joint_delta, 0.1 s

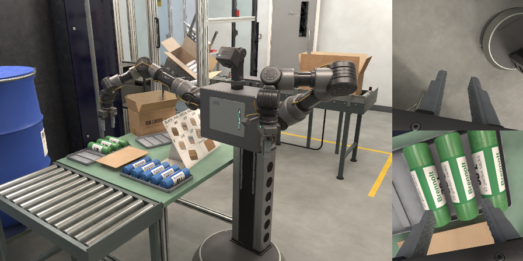R joints -11 116 -32 74 -51 30 -12, 289 -808 159, 1 -10 -99, -100 -8 0, 62. L joints 155 53 -126 132 -82 39 -65, 362 366 320, 0 0 -100, -70 -71 0, 30. Torso joints 675. Base. Camera 1408 1000 826, -69 -65 -32, -68 73 -2

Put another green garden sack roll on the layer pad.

R351481624459529493521500 L500500500500500500499500 B500500500
